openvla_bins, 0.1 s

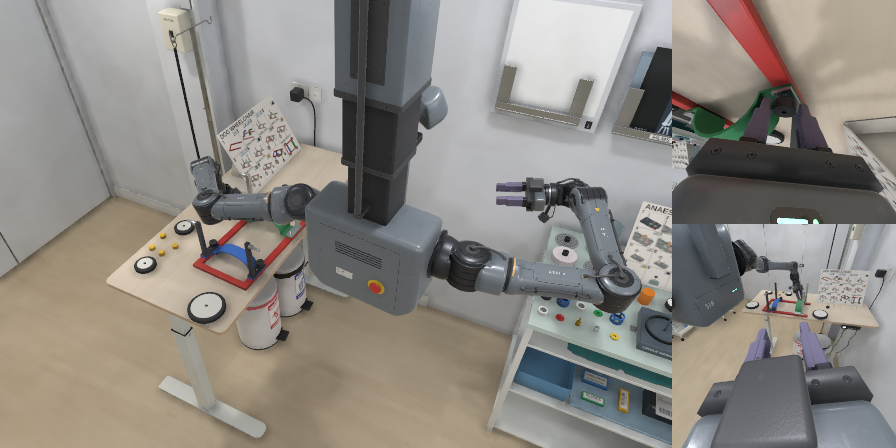R 496 -91 1501, -96 -3 26, 19 -76 62, 44. L -370 -50 2027, 45 51 73, -44 -59 68, 37. Base. Camera 2228, -1 -75 -66

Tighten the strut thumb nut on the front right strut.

128 128 128 128 128 128 120 128 128 128 128 97 102 100 128 128 128
